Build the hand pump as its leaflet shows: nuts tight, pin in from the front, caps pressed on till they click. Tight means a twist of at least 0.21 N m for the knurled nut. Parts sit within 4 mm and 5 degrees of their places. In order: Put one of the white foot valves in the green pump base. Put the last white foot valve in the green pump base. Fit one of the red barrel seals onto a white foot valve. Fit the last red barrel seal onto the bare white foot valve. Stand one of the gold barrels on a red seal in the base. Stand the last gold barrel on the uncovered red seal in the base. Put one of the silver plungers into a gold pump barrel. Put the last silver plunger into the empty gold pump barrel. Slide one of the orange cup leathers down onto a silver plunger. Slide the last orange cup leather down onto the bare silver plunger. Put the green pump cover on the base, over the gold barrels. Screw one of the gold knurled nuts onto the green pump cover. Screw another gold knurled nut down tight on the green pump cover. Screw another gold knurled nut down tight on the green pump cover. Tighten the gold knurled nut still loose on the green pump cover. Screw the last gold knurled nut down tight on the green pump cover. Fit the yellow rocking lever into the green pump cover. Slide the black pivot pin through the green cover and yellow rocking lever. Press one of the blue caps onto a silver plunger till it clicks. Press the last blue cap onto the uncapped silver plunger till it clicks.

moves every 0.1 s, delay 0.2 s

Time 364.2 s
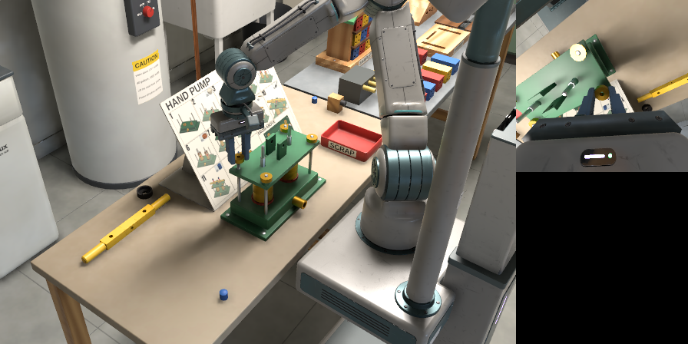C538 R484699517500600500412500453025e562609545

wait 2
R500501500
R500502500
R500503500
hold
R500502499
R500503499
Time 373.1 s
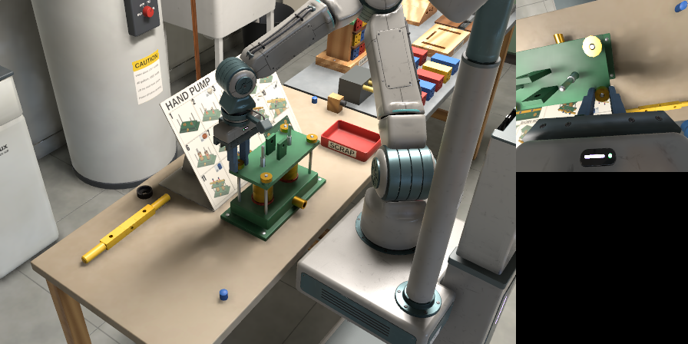C538 R484704517501600500433501425025e559614549

R499500499500500500504
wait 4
R499500499500522500500
R499501499500544500500
R500501499500555500500e500476471
R500501499500556500500
R500501499500556500500
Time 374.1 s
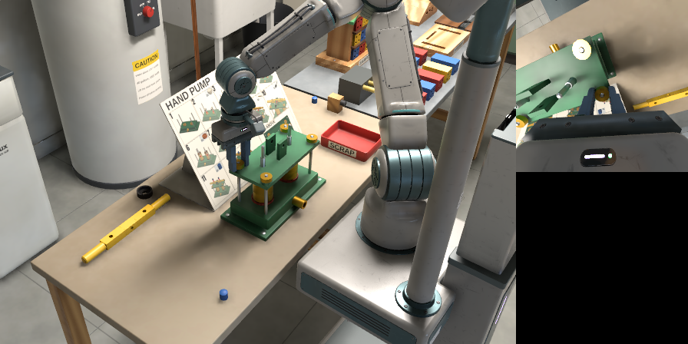C538 R484704517501600500410500457025e559607542

R500501499500556500500
R501501500500556500500
R501501500500556500500
R501501500500556500500e495488470
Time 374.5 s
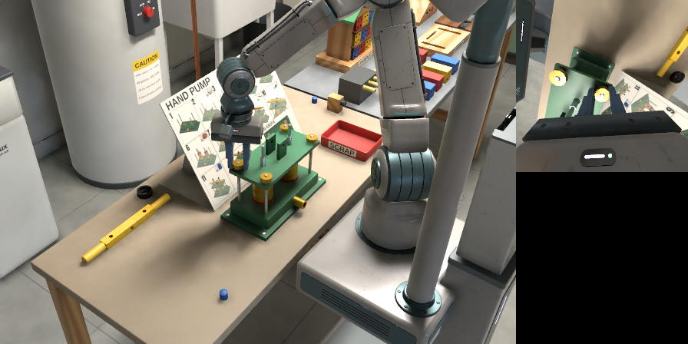C538 R484704517500600499406500535025e558598527

R501501500500556500500
R502501500500556500500
R502501499500556500500
R502501499500555499500
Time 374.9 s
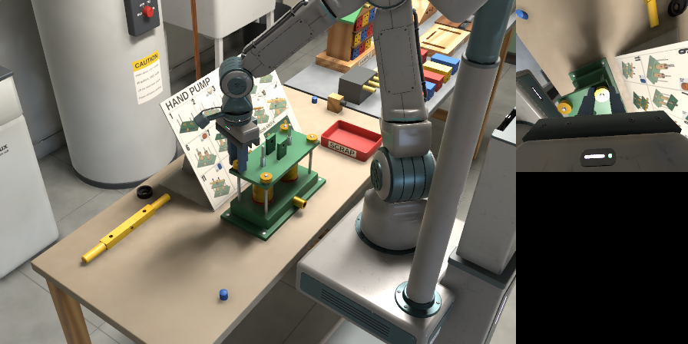C538 R484704517499600499459500591025e556594515

R502501499500555499500e496496485
R502501498500556499500
R502501498500556499500
R502501498500556499500
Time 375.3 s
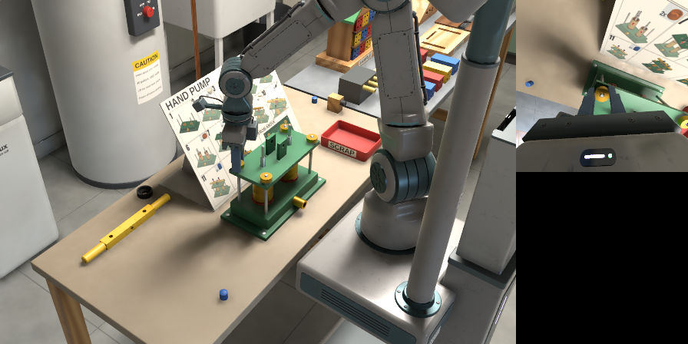C538 R484704517499600500546500589025e554592508

R502501497500555500500
R502501497500555500500
R501501497499556500500
R501501497499556500500e498500498
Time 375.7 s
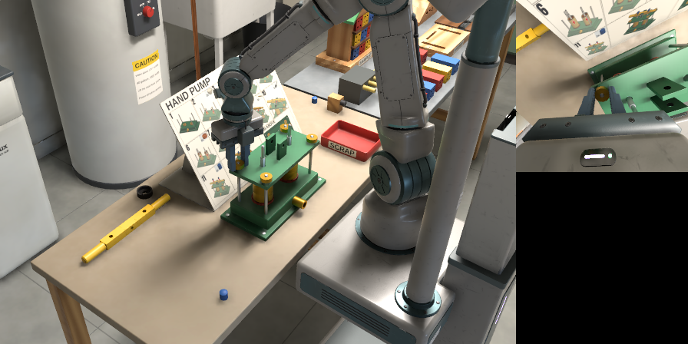C538 R484704518499600501596500529025e553591503

R501501496499555500500
R500501496499555500500
R500501496499556500500
R500501497499556500500
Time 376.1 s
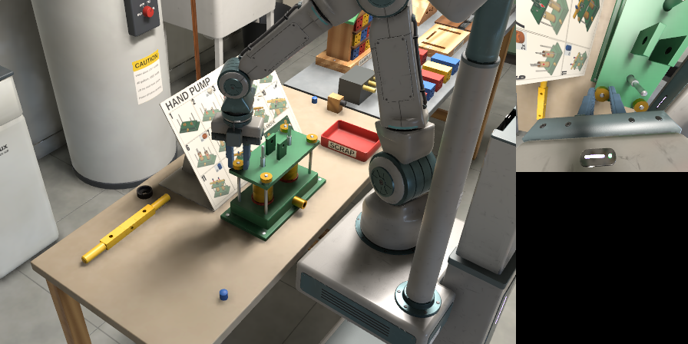C538 R484704518500600501592500461025e552591502

R500501497499556501500
R499501497499555501500
R499501497500552501500
R499501498500534500500
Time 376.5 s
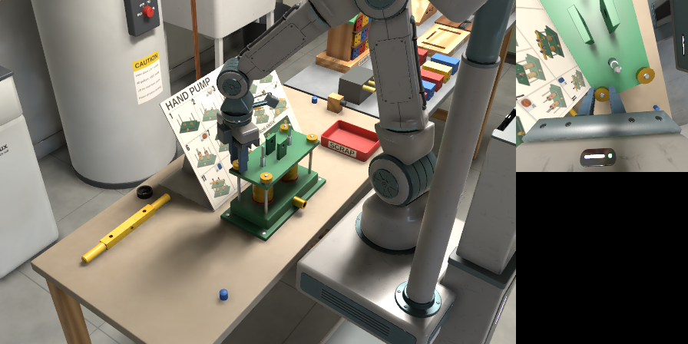C538 R484704517501600501536500407025e551591499

hold
hold
hold
R499501499500500500515
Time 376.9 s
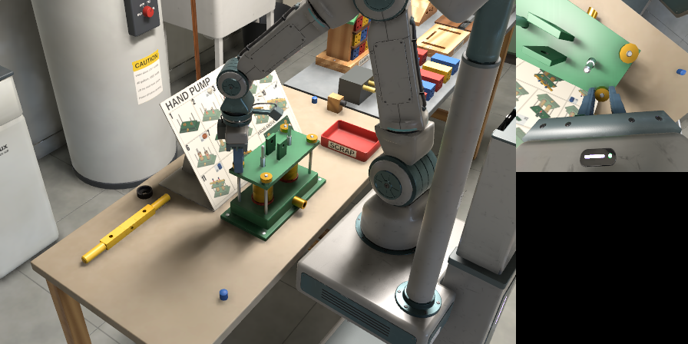C538 R484704517501600500497500400025e550591499

R499501499500500500509
hold
hold
R500500500500487500500
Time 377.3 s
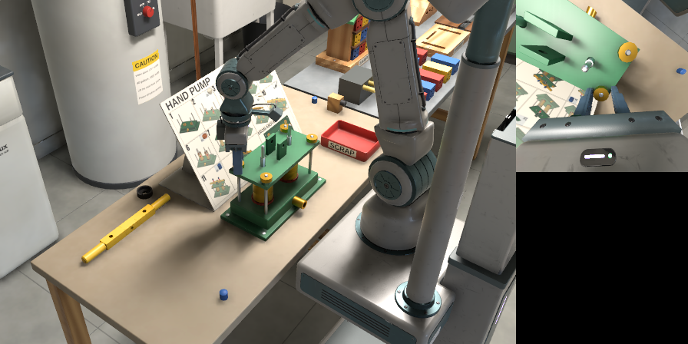C538 R484704517501600500497500400034e550591499

R500500499500466500500
R500500500499449500500
R501500500499443500500e503500507
R500500500500443500500
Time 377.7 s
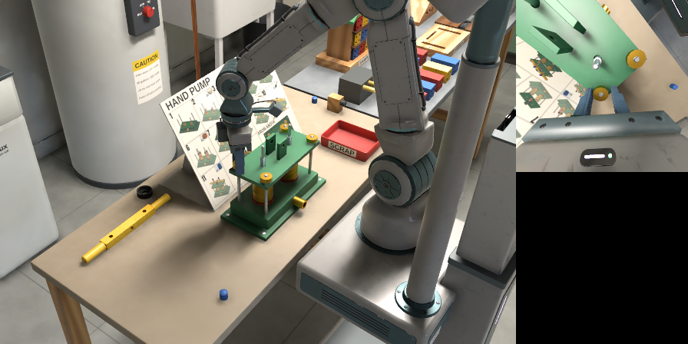C538 R484704517501600500537500407034e550591499

R500500500500443500500
R500500500500443500500
R500500501500443500500
R501500500500443500500e503501508
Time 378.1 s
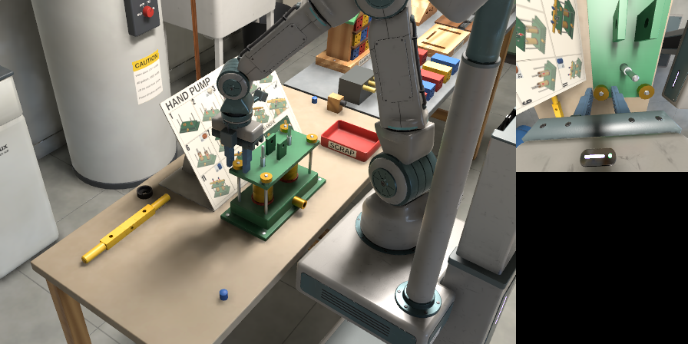C538 R484704517500600501596500474034e551591502

R500500499500442500500
R500500500500442500500
R500500500500443500500
R500500500500443500500
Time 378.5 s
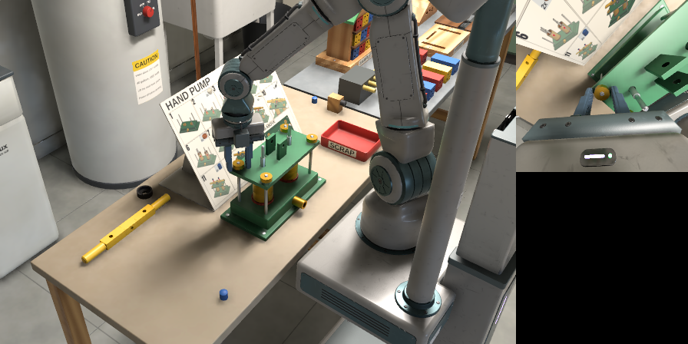C538 R484704517500600501585500553034e553591505

R500500500500443500500e503503515
R500500500500443500500
R500500501500443500500
R500500500500443499500
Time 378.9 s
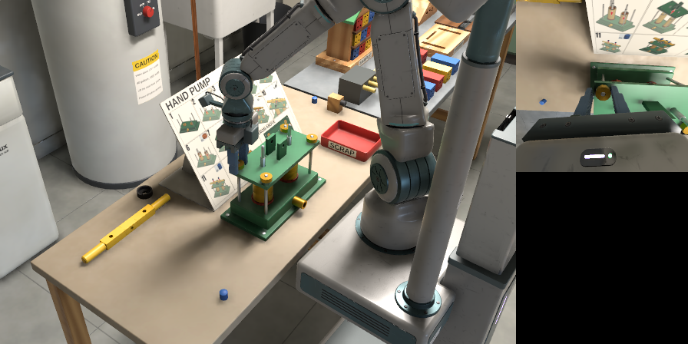C538 R484704517499600500529500596034e554592510

R500500500500443499500e505508522
R500500500500443500500
R501500501500443500500
R501500500500443500500e506512531
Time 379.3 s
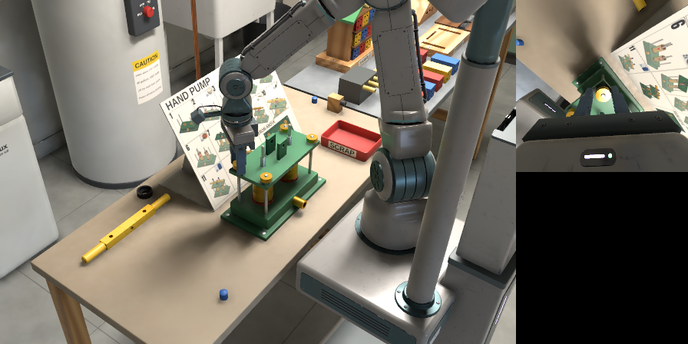C538 R484704517500600500441500580034e556595518

R500501500500443500500
R500501501500443500500
R500500500500443500500
R500500500500443500500
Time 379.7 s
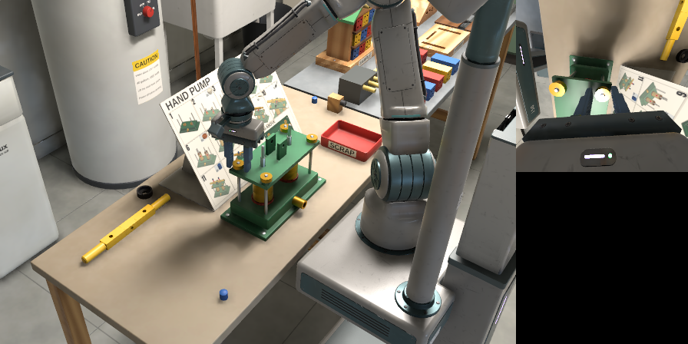C538 R484704517500600500401500511034e558601531

R500500500500443500500
R500500500500443500500
R500501500500443500500e500530535
R500501500500455500500
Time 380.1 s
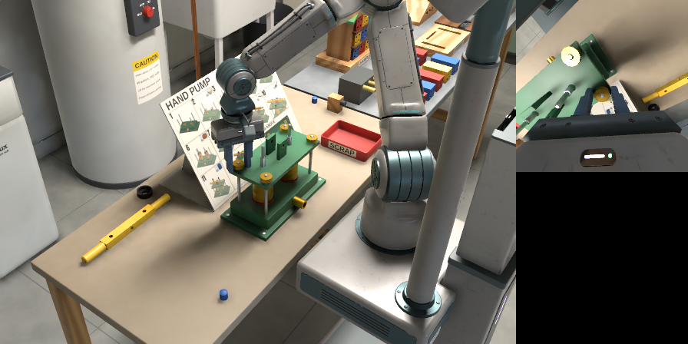C538 R484704517500600500424500435034e559610545

R500501500500477500500
R500500499500494500500
hold
R500500500500501500493
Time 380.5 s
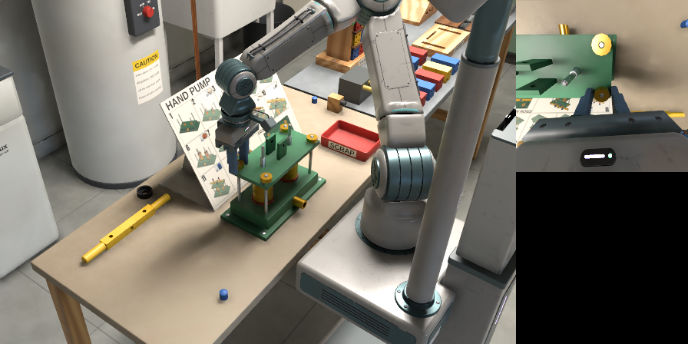C538 R484705517500600500448500415034e559617552

hold
R500500499500500500493
hold
hold
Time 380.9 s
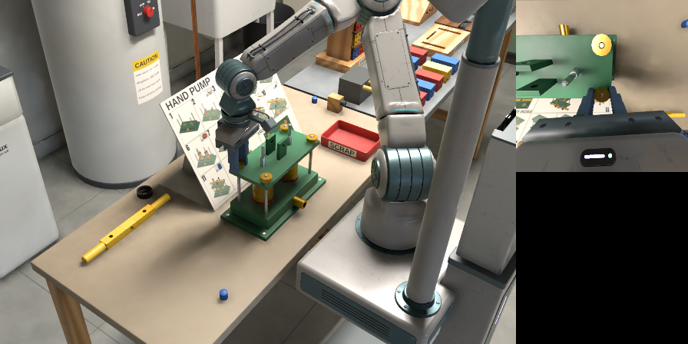C538 R484705517500600500448501415027e559617552

hold
R500500499499523500500
R500500499499546500500
R500499499500557500500
R500499499500557500500
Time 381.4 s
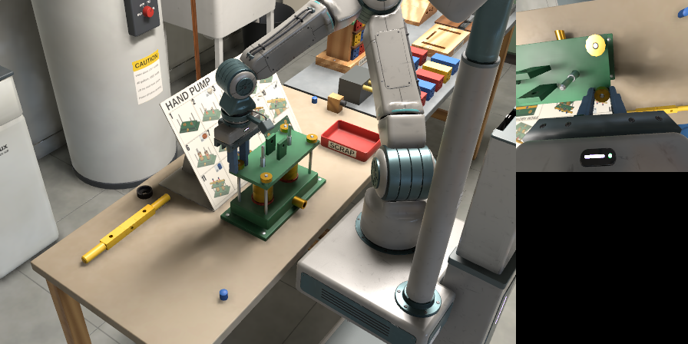C538 R484705517500600500418500443027e559612548

R500499499500557500500
R500499499500557500500
R500499499500557500500e496480466
R501499499500557499500
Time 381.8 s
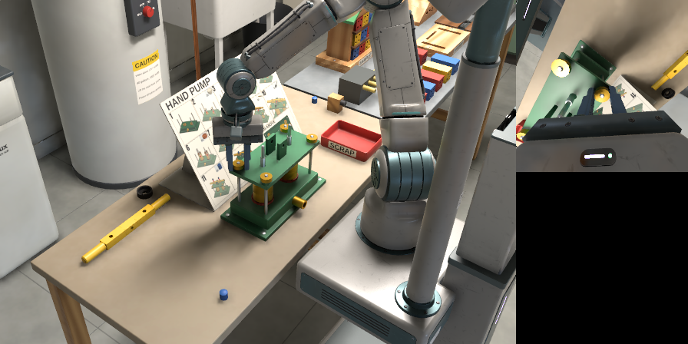C538 R484705517500600499401500511027e558602533

R501499499500557499500
R501499499500557499500
R501499499500557499500
R501499500500558499500e495492476
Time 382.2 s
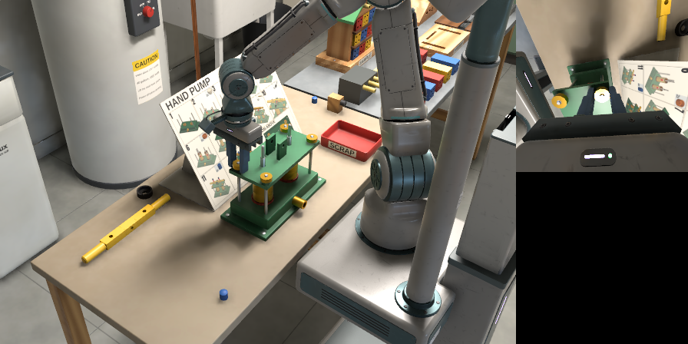C538 R484705517499600500441500580027e556595520

R501499499500558500500
R502499499500557500500
R502499499500557499500
R502499499500557499500
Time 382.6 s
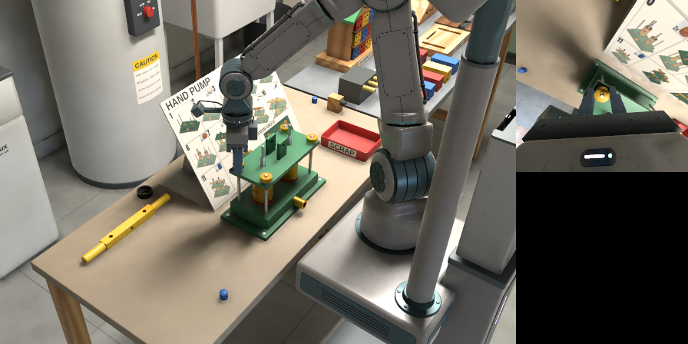C538 R484705517499600500519500598027e554592510

R502499498500557500500e498498491
R501499498500557500500
R501499498499557500500
R501499498499557500500
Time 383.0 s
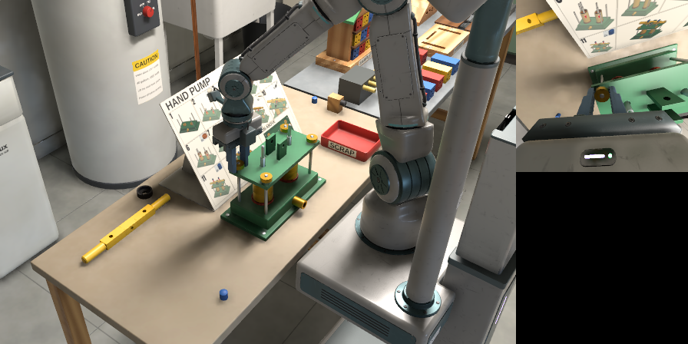C538 R484705518500600501590500544027e553591506

R501499498499557500500
R500499498499557500500
R500499498500557500500
R500499498500557500500
